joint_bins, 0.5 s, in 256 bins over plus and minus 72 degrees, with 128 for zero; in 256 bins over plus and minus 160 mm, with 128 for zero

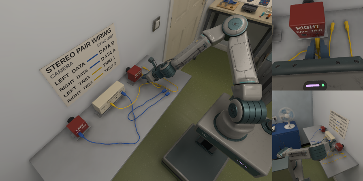R joints 136 57 69 125 -129 47 -81, 130 -557 60, 9 -71 -70, -99 -12 0, 12. Torso joints 586. Base. Camera 630 -76 821, -40 -46 -80, -72 70 -4

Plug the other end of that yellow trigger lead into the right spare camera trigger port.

125 130 126 121 131 126 123 0 128 128 128 128
